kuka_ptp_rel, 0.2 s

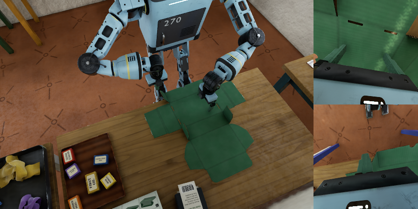R joints 68 55 -88 135 57 -85 79, 275 -212 62, 0 0 -100, -3 100 0, 0. L joints 75 13 -86 83 63 -84 -17, 442 17 23, 0 0 -100, 100 3 0, 110. Torso joints 494. Base. Camera 869 -406 999, -46 14 -88, 35 94 -3

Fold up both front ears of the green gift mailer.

R: PTP_REL {A1 2.92, A2 0.55, A3 0.25, A4 -4.36, A5 3.47, A6 1.25, A7 -4.64}
L: PTP_REL {A1 0.29, A2 1.13, A3 -1.16, A4 -0.33, A5 0.78, A6 1.52, A7 -0.85}
SET_torso({t1 0.8})
